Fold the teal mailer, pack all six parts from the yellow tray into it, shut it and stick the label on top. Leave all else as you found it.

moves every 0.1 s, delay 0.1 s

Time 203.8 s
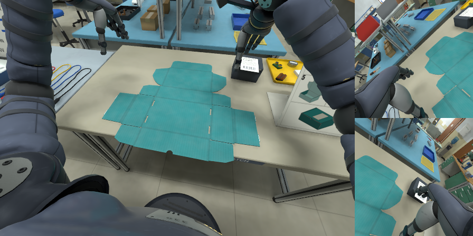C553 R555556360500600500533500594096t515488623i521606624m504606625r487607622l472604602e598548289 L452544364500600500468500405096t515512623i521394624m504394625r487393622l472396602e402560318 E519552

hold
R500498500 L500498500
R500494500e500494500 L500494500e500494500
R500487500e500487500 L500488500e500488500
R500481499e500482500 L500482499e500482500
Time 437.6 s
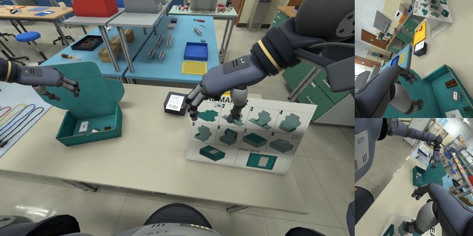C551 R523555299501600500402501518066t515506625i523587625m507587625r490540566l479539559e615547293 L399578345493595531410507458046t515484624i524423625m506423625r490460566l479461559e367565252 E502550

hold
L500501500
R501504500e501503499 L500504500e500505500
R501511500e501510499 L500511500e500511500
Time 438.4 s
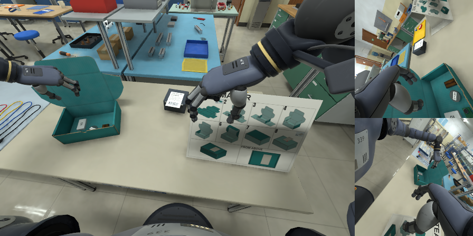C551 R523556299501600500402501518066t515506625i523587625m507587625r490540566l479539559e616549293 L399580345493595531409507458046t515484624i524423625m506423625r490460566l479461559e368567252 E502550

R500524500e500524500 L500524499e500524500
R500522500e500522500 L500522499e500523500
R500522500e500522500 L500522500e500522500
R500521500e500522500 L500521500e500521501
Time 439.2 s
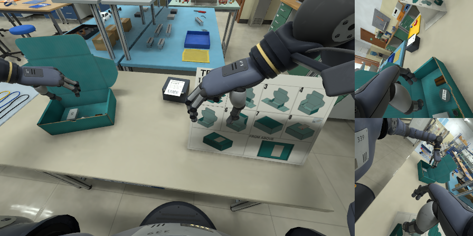C551 R523555299501600500402501518066t515506625i523587625m507587625r490540566l479539559e615547293 L399579345493595531409507458046t515484624i524423625m506423625r490460566l479461559e368566252 E502550

R500500499
hold
hold
hold
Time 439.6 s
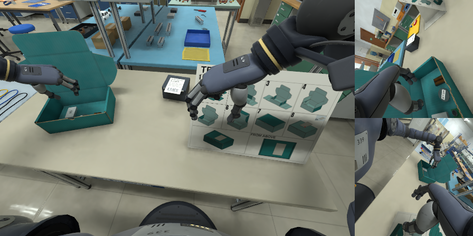C551 R523554299501600500402501518066t515506625i523587625m507587625r490540566l479539559e615546293 L399578345493595531409507458046t515484624i524423625m506423625r490460566l479461559e368565252 E502550

B500500498
B500500492
B500500482
B500500471
R502500500 L502500501 B500500462
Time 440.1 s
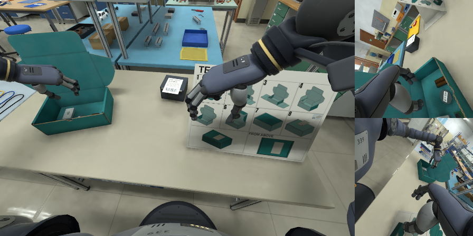C551 R523554299501600500402501518066t515506625i523587625m507587625r490540566l479539559e616546292 L399578345493595531409507458046t515484624i524423625m506423625r490460566l479461559e368565254 E502550

B500500453
B500500445
L501500500 B500500438
B500500432
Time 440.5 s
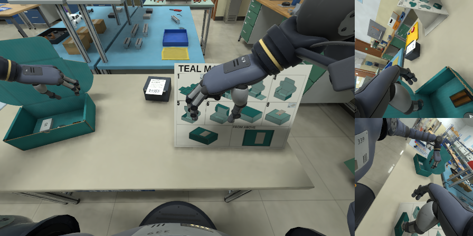C551 R523554299501600500402501518066t515506625i523587625m507587625r490540566l479539559e617546290 L400578345493595531409507458046t515484624i524423625m506423625r490460566l479461559e369565256 E502550

B500500427
L501499500 B500500423
R501500499 B500500421
B500500419
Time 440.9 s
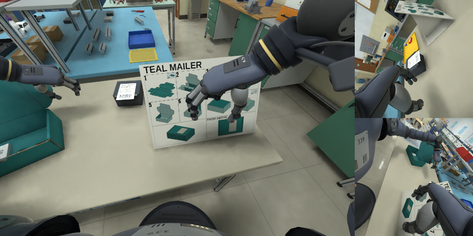C551 R523554299501600500402501518066t515506625i523587625m507587625r490540566l479539559e618546289 L400578345493595531409507458046t515484624i524423625m506423625r490460566l479461559e369565257 E502550

B500500419
B500500420
R500500500 B500500423
B500500426
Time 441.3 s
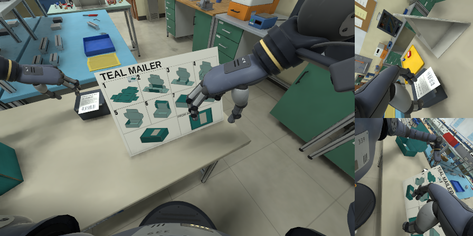C551 R524554298501600500402501518066t515506625i523587625m507587625r490540566l479539559e618546290 L400578345493595531409507458046t515484624i524423625m506423625r490460566l479461559e369565256 E502550

B500500431
B500500437
B500500445
B500500453
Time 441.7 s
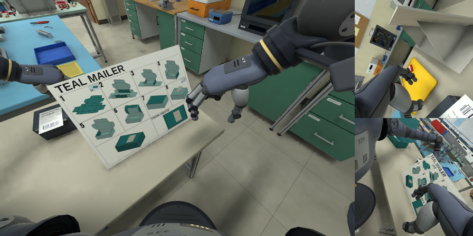C551 R524555299500600500402501518066t515506625i523587625m507587625r490540566l479539559e617547291 L400578345493595531409507458046t515484624i524423625m506423625r490460566l479461559e368565255 E502550

R499500500 L499500499 B500500461
B500500470
B500500481
L499500500 B500500491
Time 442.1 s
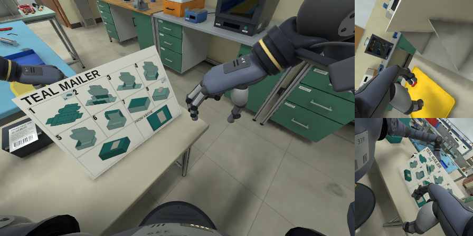C551 R523555299500600500402501518066t515506625i523587625m507587625r490540566l479539559e616547292 L400578345493595531409507458046t515484624i524423625m506423625r490460566l479461559e368565253 E502550

R499500500 L498500499
hold
hold
hold
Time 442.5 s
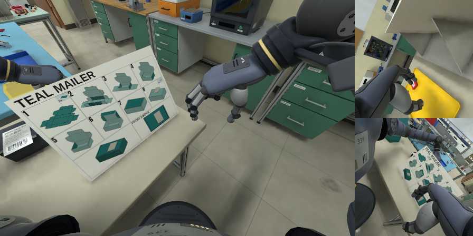C551 R523555299501600500402501518066t515506625i523587625m507587625r490540566l479539559e615547293 L399578345493595531409507458046t515484624i524423625m506423625r490460566l479461559e368565252 E502550

L506503517501499500500t500506500i500494500m500494500e508514519
L512506535502498500500t500514500i500486500m500485500e518527539
L517508546503498500500t500518500i500482500m500481500e522524546
L520510550504498501500m500487500e524518545
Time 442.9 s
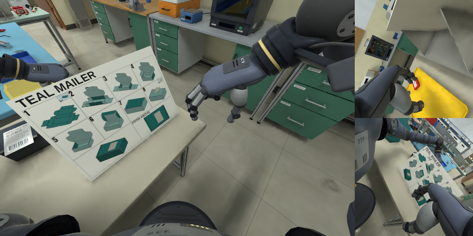C551 R523555299501600500402501518066t515506625i523587625m507587625r490540566l479539559e615547293 L404581357493594533410508457072t515497625i524409626m506409625r490460566l479461559e374573265 E502550

L522510552505498501500
L522510553505497501500
L520513550504497501500
L517519543504498500500
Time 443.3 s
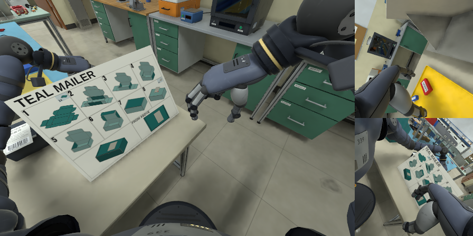C551 R523554299501600500402501518066t515506625i523587625m507587625r490540566l479539559e615546293 L411584377490592538412509454085t515503624i524403625m506403625r490460566l479461559e386577284 E502550

L512525532
L505529516502499500500
L500526504
hold
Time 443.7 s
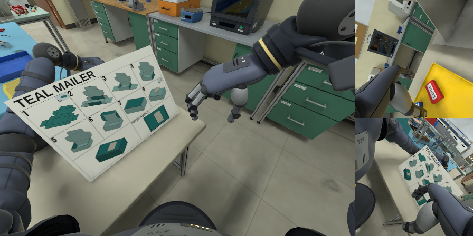C551 R523554299501600500402501518066t515506625i523587625m507587625r490540566l479539559e615546293 L416595388490591540412511453085t515503624i524403625m506403625r490460566l479461559e391581287 E502550

L500503499
L500500500
hold
L500507500500500501500t500499500
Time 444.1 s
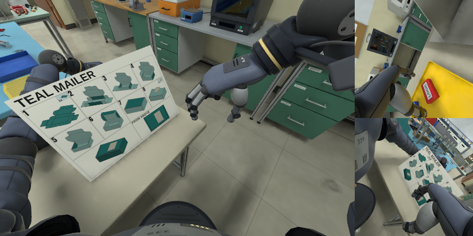C551 R523554299501600500402501518066t515506625i523587625m507587625r490540566l479539559e615546293 L415597388490591540412511453085t515503624i524403625m506403625r490460566l479461559e391582287 E502550

L500521500
L500530500499500501500
L500528500499500501500
L500519501
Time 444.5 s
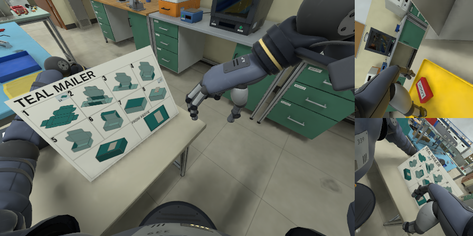C551 R523554299501600500402501518066t515506625i523587625m507587625r490540566l479539559e615546293 L415607388488591540412509453084t515502624i524403625m506403625r490460566l479461559e392586285 E502550

L500509500
hold
hold
L500501500t501500500
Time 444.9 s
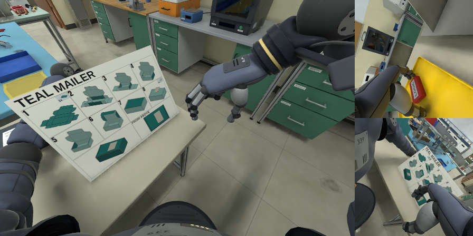C551 R523554299501600500402501518066t515506625i523587625m507587625r490540566l479539559e615546293 L415609388488591540412509453084t514502624i524403625m506403625r490460566l479461559e392586285 E502550

Lt501495500i500505500m500505500
hold
Lt501494500i500505500m500505500
Lt501494500i500505500m500505500
L501501501t501494500i500505500m500505500
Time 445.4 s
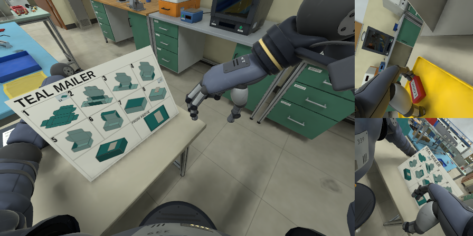C551 R523554299501600500402501518066t515506625i523587625m507587625r490540566l479539559e615546293 L415609388488591539412509453073t514498624i524410625m506410625r490460566l479461559e392586285 E502550

Lt501494500i500505500m500505500
Lt501494500i500505500m500505500
Lt501494500i500505500m500505500
Lt501494500i500505500m500505500
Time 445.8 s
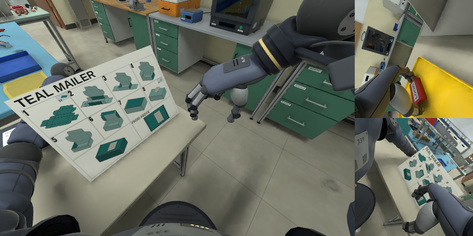C551 R523554299501600500402501518066t515506625i523587625m507587625r490540566l479539559e615546293 L415609389488591539412509453060t514492624i524417625m506417625r490460566l479461559e392586285 E502550

Lt501494500i500505500m500505500
Li500502500m500501500
Lt502485500i500505500m500505499r500500498l500500498
Lt503477498i499509499m500509498r500500497
Lt503475497i499511499m500511498l500500497
Lt503475496i499513498m500512497r500500497
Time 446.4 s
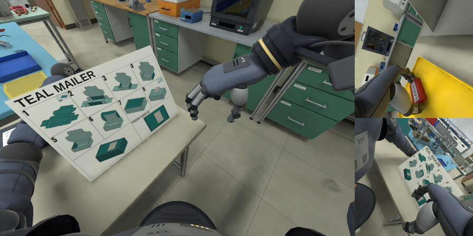C551 R523554299501600500402501518066t515506625i523587625m507587625r490540566l479539559e615546293 L415609389488591540412509453057t513490624i524418625m506418625r491460563l479461557e392586285 E502550

L500493500i499513499r500500497l501499498
L499477500l501499498
L498461496r499500497l500499498
L496454487500502500500
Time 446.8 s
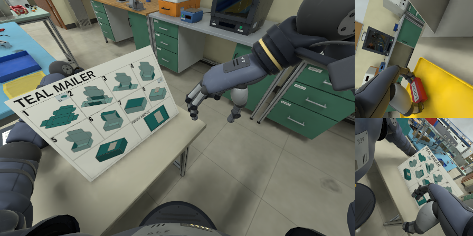C551 R523554299501600500402501518066t515506625i523587625m507587625r490540566l479539559e615546293 L415603388488591539412509453056t514489624i524418626m507418625r491460561l479460555e391583286 E502550

L493455475500505500500r500499497l500500498
L489461462500508500500
L487467453500510500500r500499498l500499498
L487470449500511499500
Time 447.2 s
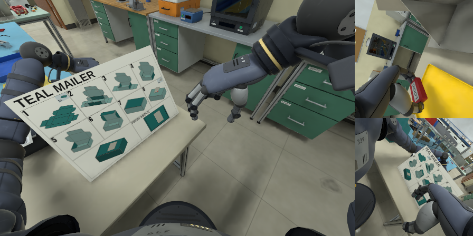C551 R523554299501600500402501518066t515506625i523587625m507587625r490540566l479539559e615546293 L412585376491591541408509461056t514489624i524418626m507418625r490459558l479460552e382578278 E502550

L487471448499511499500
L488472448499511500500r500499499
L491477458499509500500
L496488479
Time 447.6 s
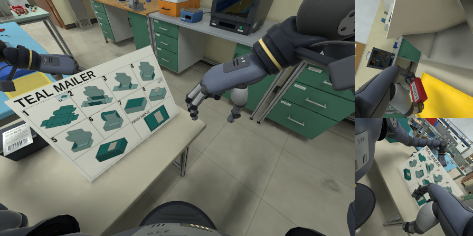C551 R523554299501600500402501518066t515506625i523587625m507587625r490540566l479539559e615546293 L407573354498591542403509475056t514489624i524418626m507418625r490458556l478459551e373572265 E502550

L499497495t501476497r499499499
hold
hold
L500500499 B500500501
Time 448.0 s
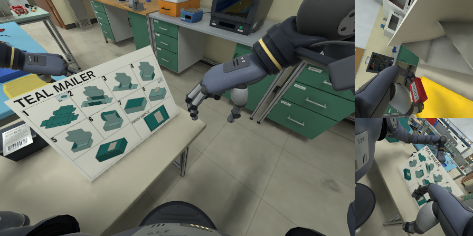C551 R523554299501600500402501518066t515506625i523587625m507587625r490540566l479539559e615546293 L406571351499591541403509477056t514490624i524419626m507418625r490458556l478459551e373571264 E502550

B500500508
B500500518
B500500529
L498500499 B500500538
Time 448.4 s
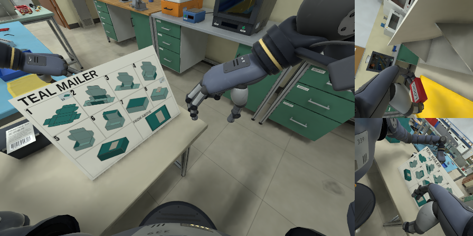C551 R523554299500600500402501518066t515506625i523587625m507587625r490540566l479539559e614546294 L406571351499591541403509477056t514490624i524419626m507418625r490458556l478458551e372571263 E502550

B500500547
R499500500 B500500555
R499500500 L499500499 B500500562
B500500569
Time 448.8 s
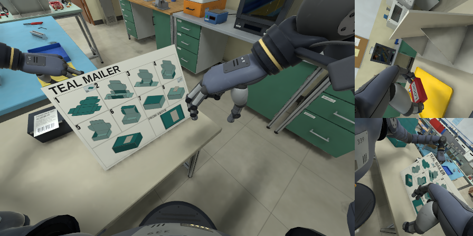C551 R523554299501600500402501518066t515506625i523587625m507587625r490540566l479539559e615546293 L406571351499591541403509477056t514490624i524419626m507418625r490458556l478458551e373571264 E502550

Le498497497 B500500574
B500500577
B500500579
B500500581
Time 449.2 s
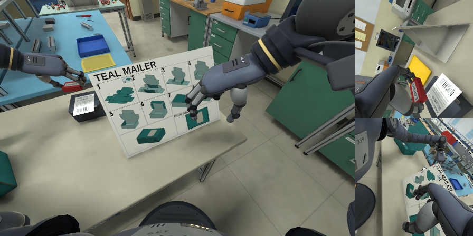C551 R523554299501600500402501518066t515506625i523587625m507587625r490540566l479539559e613546297 L406571351499591541403509477056t514490624i524419626m507418625r490458556l478458551e371570259 E502550

B500500581
B500500580
B500500577
B500500573
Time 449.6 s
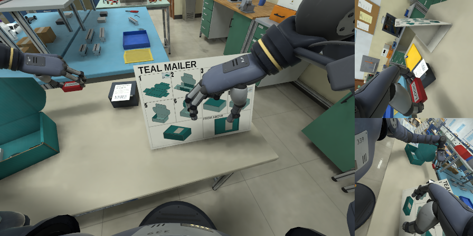C551 R523554299501600500402501518066t515506625i523587625m507587625r490540566l479539559e613546296 L406571351499591541403509477056t514490624i524419626m507418625r490458556l478458551e371570260 E502550

B500500568
B500500562
B500500554
B500500546
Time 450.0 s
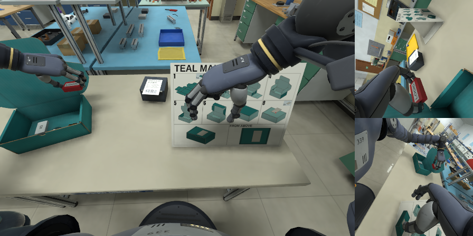C551 R523554299501600500402501518066t515506625i523587625m507587625r490540566l479539559e615546293 L406571351499591541403509477056t514490624i524419626m507418625r490458556l478458551e372571263 E502550

L501499500 B500500537
B500500527
L501500501 B500500517
R502500500 L502500501 B500500508
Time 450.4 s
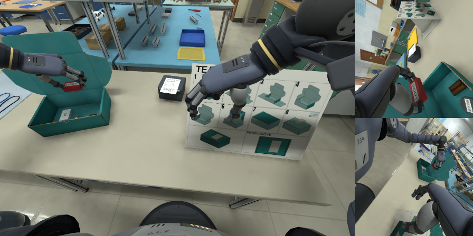C551 R523554299501600500402501518066t515506625i523587625m507587625r490540566l479539559e615546294 L406571351499591541403509477056t514490624i524419626m507418625r490458556l478458551e372571263 E502550

hold
hold
hold
hold
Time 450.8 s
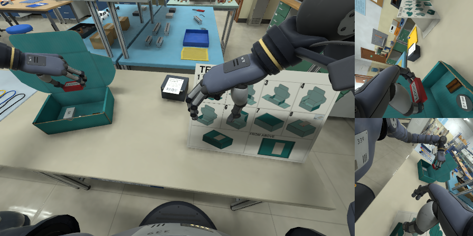C551 R523554299501600500402501518066t515506625i523587625m507587625r490540566l479539559e615546293 L406571351499591541403509477056t514490624i524419626m507418625r490458556l478458551e372571264 E502550

L498518514
L496535527
L497543526
L498541517
